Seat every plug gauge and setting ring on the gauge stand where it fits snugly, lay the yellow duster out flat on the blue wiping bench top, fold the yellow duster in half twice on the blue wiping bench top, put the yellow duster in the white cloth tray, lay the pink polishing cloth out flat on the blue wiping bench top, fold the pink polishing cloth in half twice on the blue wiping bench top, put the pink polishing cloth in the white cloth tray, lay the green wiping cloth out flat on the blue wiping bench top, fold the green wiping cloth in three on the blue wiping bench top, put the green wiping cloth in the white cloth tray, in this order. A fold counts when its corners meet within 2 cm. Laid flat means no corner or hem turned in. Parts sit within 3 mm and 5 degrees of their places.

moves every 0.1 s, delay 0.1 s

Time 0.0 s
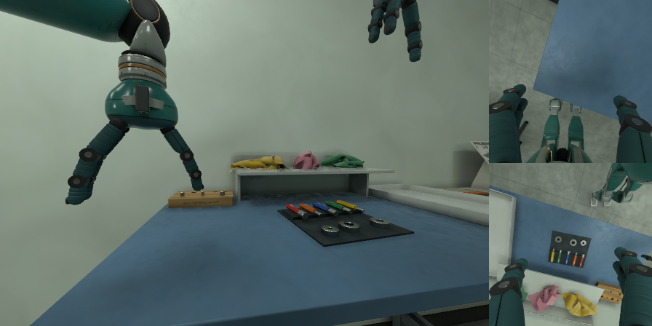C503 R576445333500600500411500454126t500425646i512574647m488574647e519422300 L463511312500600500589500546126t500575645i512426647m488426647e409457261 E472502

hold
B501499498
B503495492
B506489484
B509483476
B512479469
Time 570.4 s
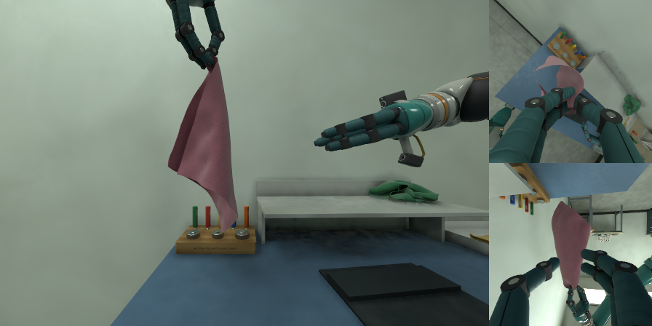C500 R537491323405527512488504401031t500475645i512523647m488523647e627490252 L480450329515593535576467557000t500506646i512499647m488498647e422415256 E500500

L500497498503517506500
L499502499502517507500
L500501500503517506500
L500500500503517506500
L499500500503517506500
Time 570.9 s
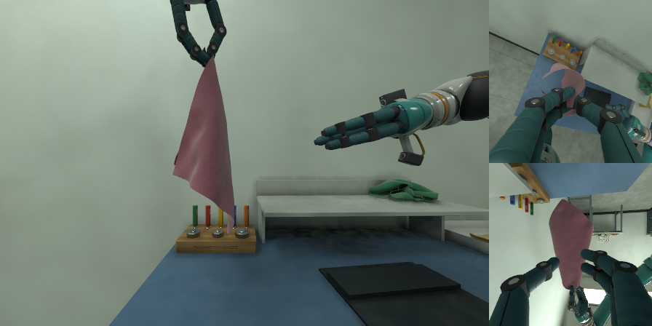C500 R537490324405527512488504401031t500475645i512523647m488523647e627488252 L480449328515593535593475528000t500506646i512499647m488498647e421416257 E500500

L499500500503517506500
L499500499503517507500
L499501499502517507500
L500500499502517506500
L500500499503517506500
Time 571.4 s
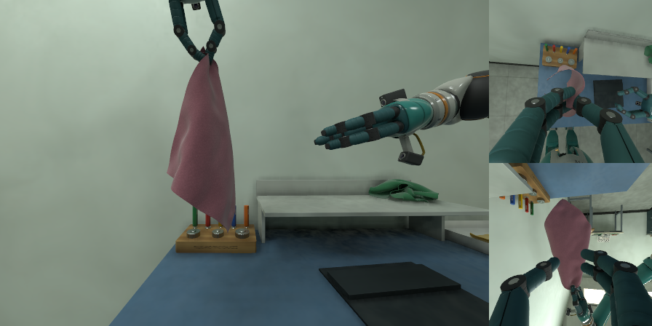C500 R537490323405527512488504401031t500475645i512523647m488523647e627488252 L480449328514593535599485499000t500506646i512499647m488498647e420417258 E500500

L500500499503517506500e499499499
L500500499503517506500
L500500498503517506500
L499502499502517507500
L499500500503517507500
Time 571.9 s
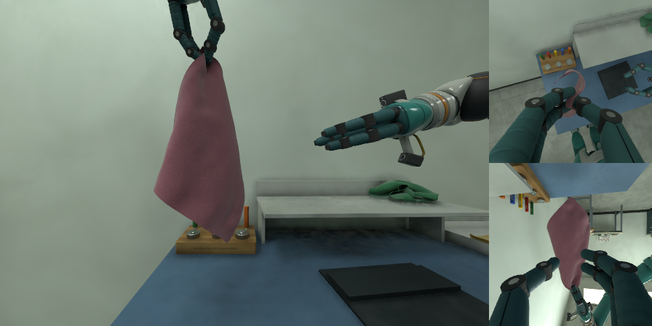C500 R537490323405527512488504401031t500475645i512523647m488523647e627489252 L480450327515593535594497467000t500506646i512499647m488498647e419418258 E500500

L500499499503517506500
L500500499503517506500i500512494
L499500499503517506500
L499501499502517506500
L499501500502517507500
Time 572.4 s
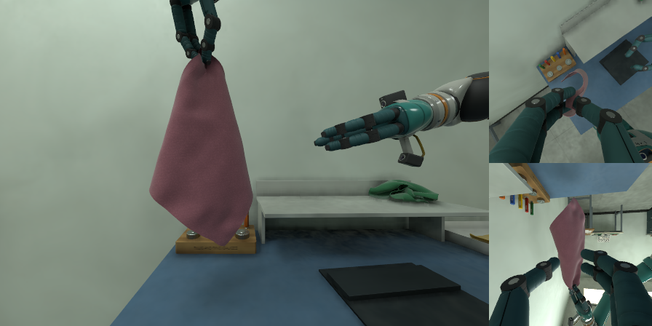C500 R537490323405527512488504401031t500475645i512523647m488523647e627489252 L479450327515592535579510439000t500506646i512499647m488498647e418420259 E500500

L499500500503517507500
L499499499503517506500
L499499499503517506500
L499500499503517506500e499499499
L499500499502517506500
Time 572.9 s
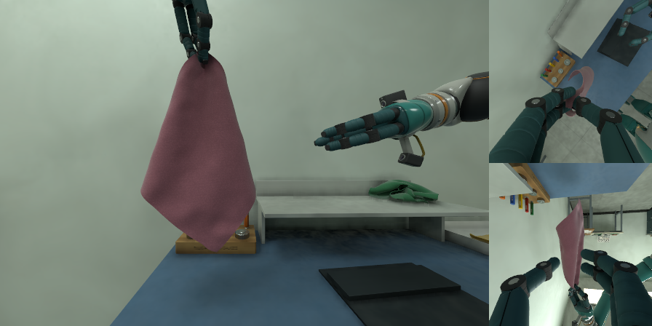C500 R537490323405527512488504401031t500475645i512523647m488523647e627489252 L479450327515593535554522419000t500505645i512499647m488498647e417421261 E500500

L499500499502516506500
L499500499503515506500
L500500499502512505500
L500500499501508503500
hold
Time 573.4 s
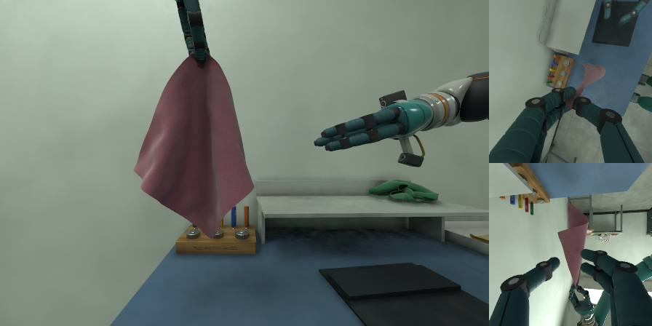C500 R537490323405527512488504401031t500475645i512523647m488523647e627489251 L478450326515593534525530408000t500505645i512500646m488498647e416422261 E500500

hold
hold
hold
hold
hold
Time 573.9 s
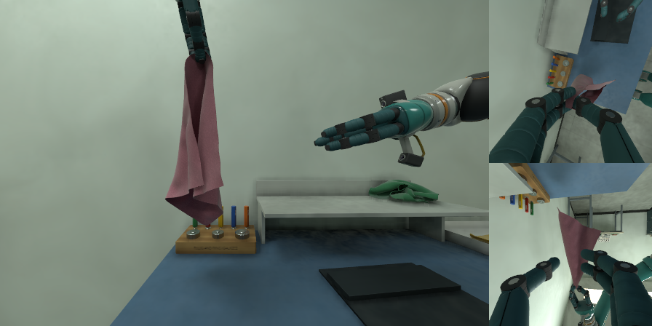C500 R537490323405527512488504401031t500475645i512523647m488523647e627489252 L478450326515593534524530408000t500505645i512500646m488498647e416422261 E500500

hold
L500500500500501500500
hold
hold
hold
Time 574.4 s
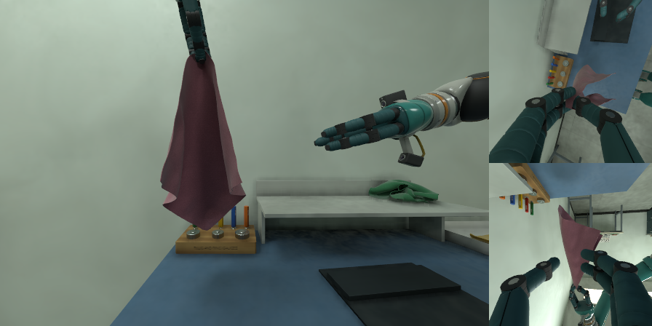C500 R537490323405527512488504401031t500475645i512523647m488523647e627489252 L478450326515593534523530408000t500505645i512500646m488498647e416422261 E500500

hold
hold
hold
hold
hold
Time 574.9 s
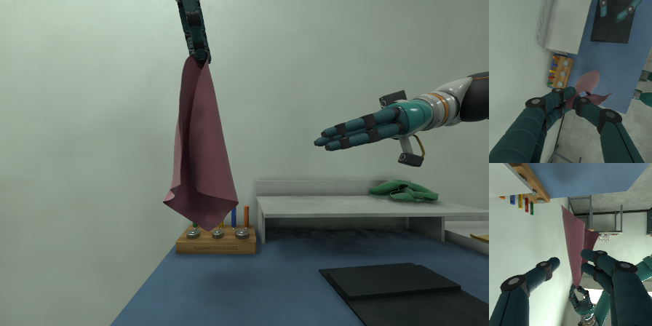C500 R537490323405527512488504401031t500475645i512523647m488523647e627489252 L478450326515593534523530408000t500505645i512500646m488498647e416422261 E500500

hold
hold
hold
hold
hold
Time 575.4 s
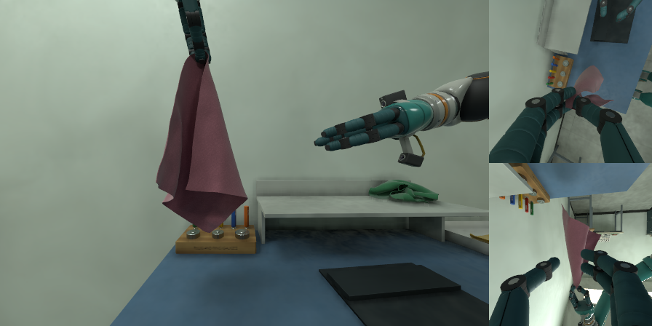C500 R537490323405527512488504401031t500475645i512523647m488523647e627489252 L478450326515593534523530408000t500505645i512500646m488498647e416422261 E500500

hold
hold
hold
hold
hold
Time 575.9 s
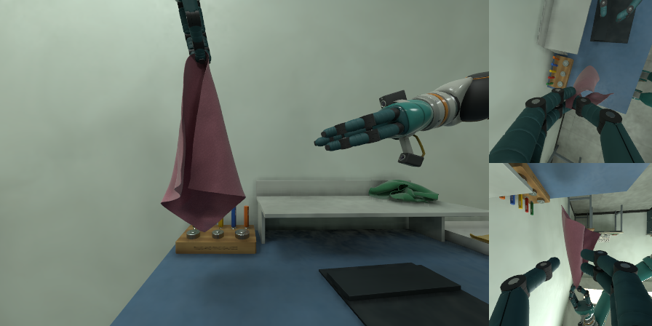C500 R537490323405527512488504401031t500475645i512523647m488523647e627489252 L478450326515593534523530408000t500505645i512500646m488498647e416422261 E500500

hold
hold
hold
hold
hold
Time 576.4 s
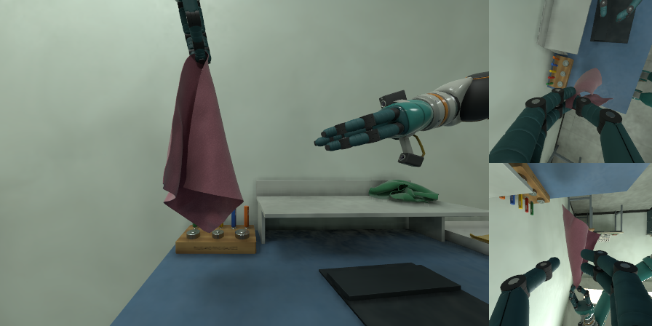C500 R537490323405527512488504401031t500475645i512523647m488523647e627489252 L478450326515593534523530408000t500505645i512500646m488498647e416422261 E500500

hold
hold
hold
hold
hold
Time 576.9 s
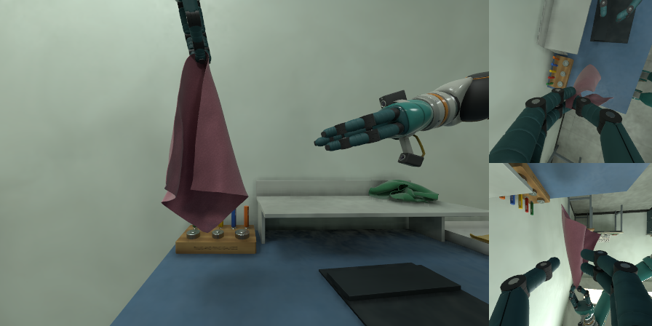C500 R537490323405527512488504401031t500475645i512523647m488523647e627489252 L478450326515593534523530408000t500505645i512500646m488498647e416422261 E500500

hold
hold
hold
hold
hold
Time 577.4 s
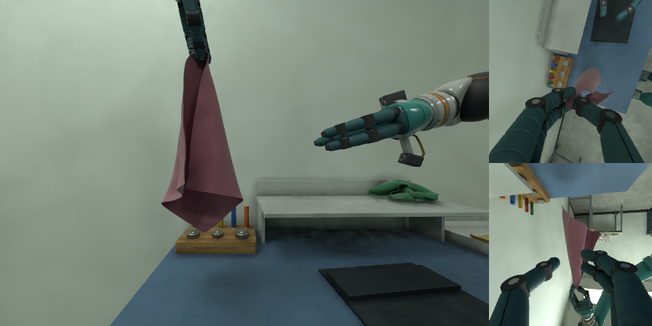C500 R537490323405527512488504401031t500475645i512523647m488523647e627489252 L478450326515593534523530408000t500505645i512500646m488498647e416422261 E500500

hold
hold
hold
hold
hold
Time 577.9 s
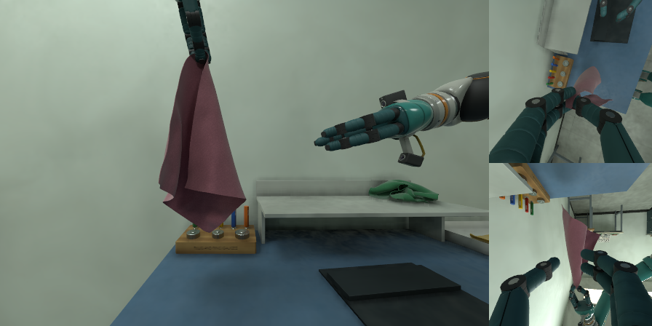C500 R537490323405527512488504401031t500475645i512523647m488523647e627489252 L478450326515593534523530408000t500505645i512500646m488498647e416422261 E500500

hold
hold
hold
hold
hold
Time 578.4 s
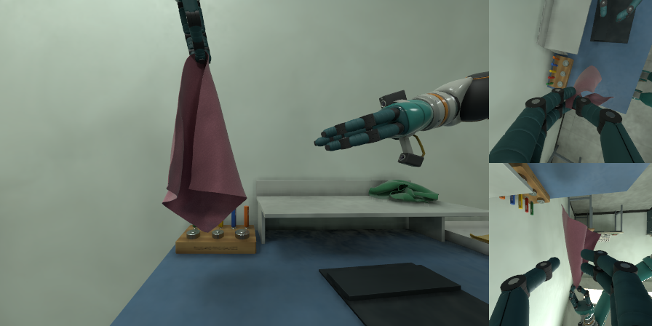C500 R537490323405527512488504401031t500475645i512523647m488523647e627489252 L478450326515593534523530408000t500505645i512500646m488498647e416422261 E500500

hold
hold
hold
hold
hold
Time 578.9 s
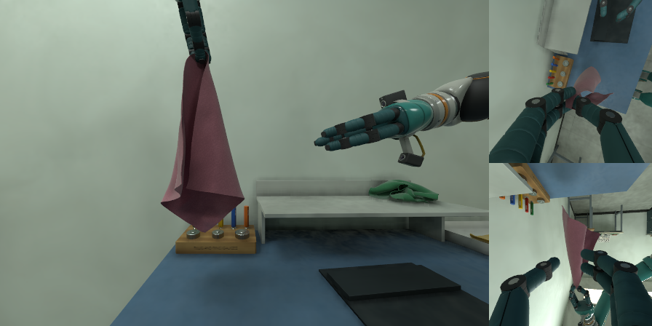C500 R537490323405527512488504401031t500475645i512523647m488523647e627489252 L478450326515593534523530408000t500505645i512500646m488498647e416422261 E500500

hold
hold
hold
hold
hold
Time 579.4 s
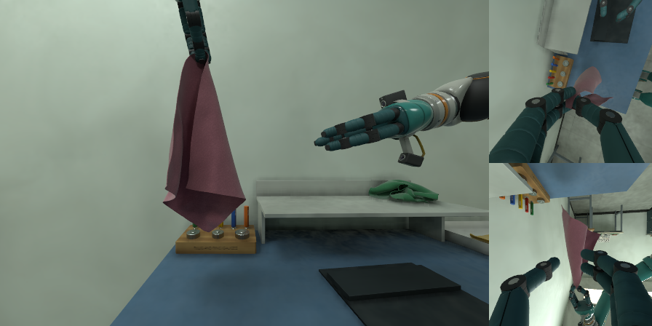C500 R537490323405527512488504401031t500475645i512523647m488523647e627489252 L478450326515593534523530408000t500505645i512500646m488498647e416422261 E500500

hold
hold
hold
hold
hold
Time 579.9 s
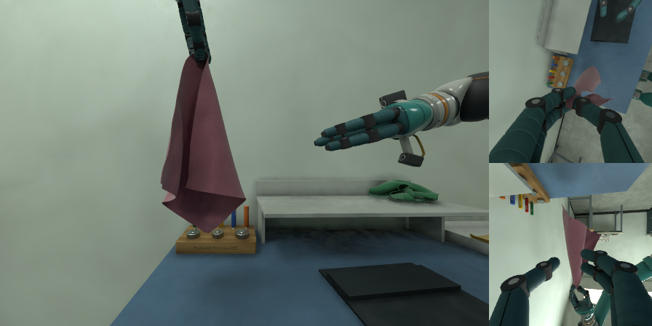C500 R537490323405527512488504401031t500475645i512523647m488523647e627489252 L478450326515593534523530408000t500505645i512500646m488498647e416422261 E500500

hold
hold
hold
hold
hold
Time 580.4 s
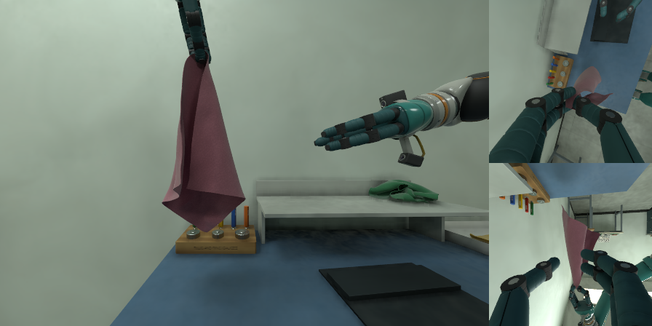C500 R537490323405527512488504401031t500475645i512523647m488523647e627489252 L478450326515593534523530408000t500505645i512500646m488498647e416422261 E500500

hold
hold
hold
hold
hold
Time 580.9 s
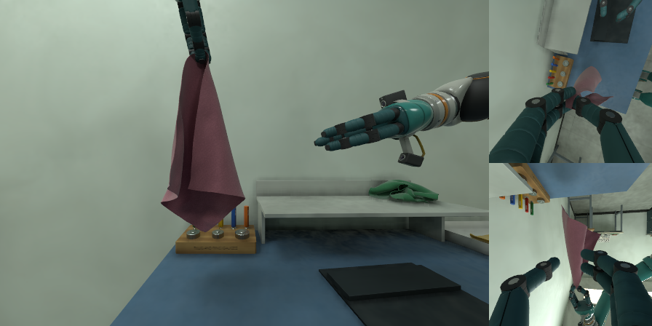C500 R537490323405527512488504401031t500475645i512523647m488523647e627489252 L478450326515593534523530408000t500505645i512500646m488498647e416422261 E500500

hold
hold
hold
hold
hold
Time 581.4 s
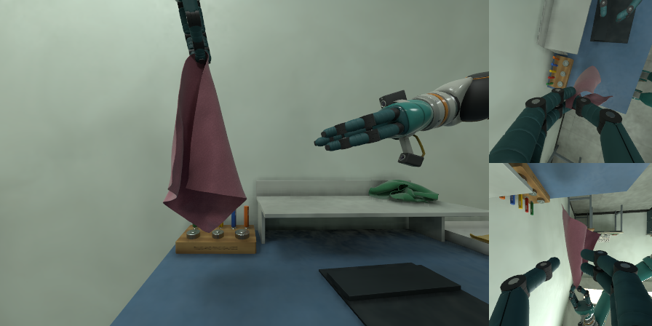C500 R537490323405527512488504401031t500475645i512523647m488523647e627489252 L478450326515593534523530408000t500505645i512500646m488498647e416422261 E500500

hold
hold
hold
hold
hold
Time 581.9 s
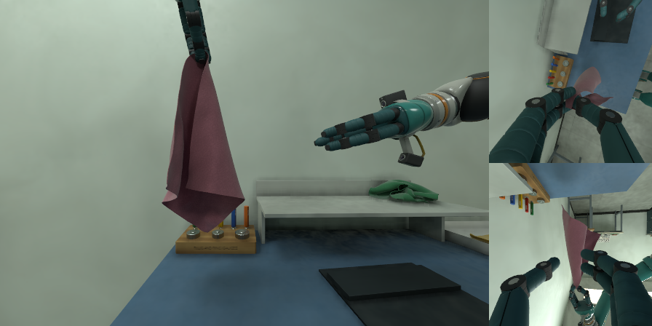C500 R537490323405527512488504401031t500475645i512523647m488523647e627489252 L478450326515593534523530408000t500505645i512500646m488498647e416422261 E500500

hold
hold
hold
hold
hold
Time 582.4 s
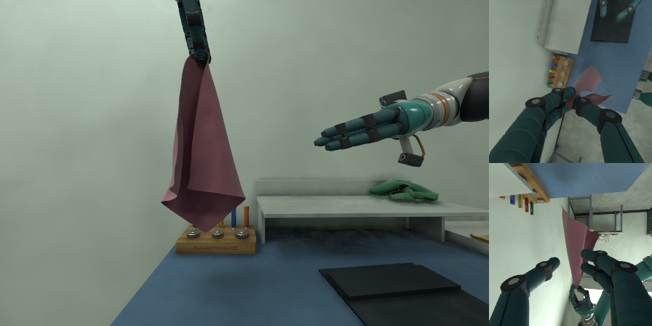C500 R537490323405527512488504401031t500475645i512523647m488523647e627489252 L478450326515593534523530408000t500505645i512500646m488498647e416422261 E500500

hold
hold
hold
hold
hold
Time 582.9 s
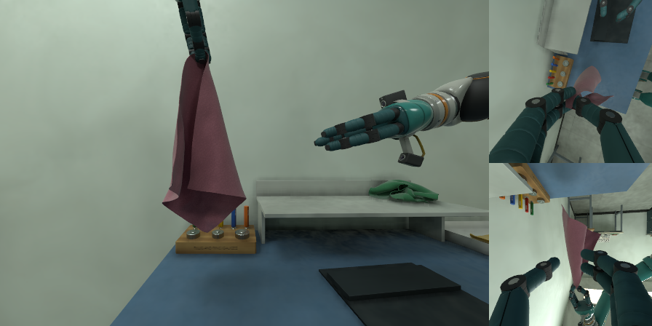C500 R537490323405527512488504401031t500475645i512523647m488523647e627489252 L478450326515593534523530408000t500505645i512500646m488498647e416422261 E500500

hold
hold
hold
hold
hold
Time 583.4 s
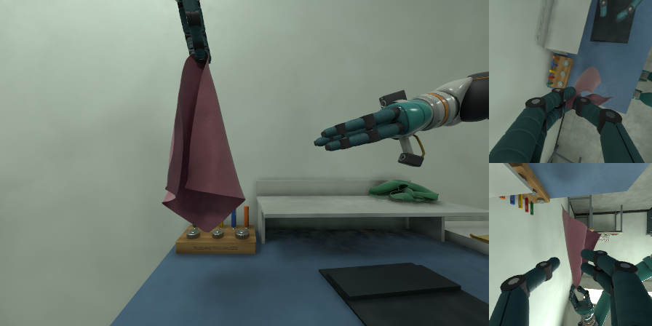C500 R537490323405527512488504401031t500475645i512523647m488523647e627489252 L478450326515593534523530408000t500505645i512500646m488498647e416422261 E500500

hold
hold
hold
hold
hold
